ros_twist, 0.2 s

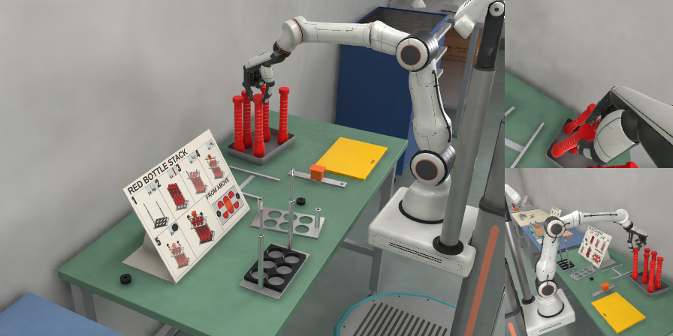R 710 1 265, 0 0 -100, 100 0 0, 17, tips 21 39 177, 22 94 178, 9 62 104, -14 57 92, -30 56 83. Base. Camera -310 1611 1052, 47 -73 -49, -84 -54 0

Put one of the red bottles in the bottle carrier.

twist: {linear: {x: -0.093, y: 0.142, z: 0.107}, angular: {x: 0.00, y: 0.00, z: 0.00}}
gripper: {position: 0.001}
thumb: {thumb_x: 0.008, thumb_y: 0.037, thumb_z: -0.016}
index: {index_x: 0.006, index_y: -0.035, index_z: -0.012}
middle: {middle_x: 0.000, middle_y: 0.005, middle_z: -0.007}
ring: {ring_x: 0.000, ring_y: 0.000, ring_z: -0.009}
little: {little_x: 0.002, little_y: 0.005, little_z: -0.009}
cmd_vel: {linear: {x: 0.000, y: 0.000}, angular: {z: 0.00}}
